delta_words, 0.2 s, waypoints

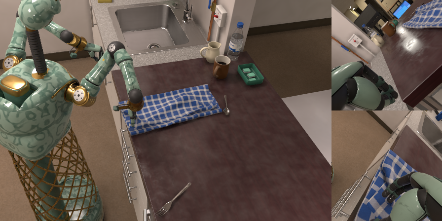R -80 1129 1022, 2 97 -24, -9 24 97, 40, tips 12 13 104, 18 66 105, 3 66 105. L -262 1079 1358, 19 98 6, -93 20 -32, 0, tips 11 -38 103, 18 -39 105, 3 -41 104. Camera 1173, 4 72 69, 100 -5 0

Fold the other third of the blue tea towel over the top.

R right 1 tipaway 0 close 1t500500500i500500500m500500500 L right 41 down 6 near 31 tipaway 1 cw 8 tipright 3t502499500i500500500m501499501
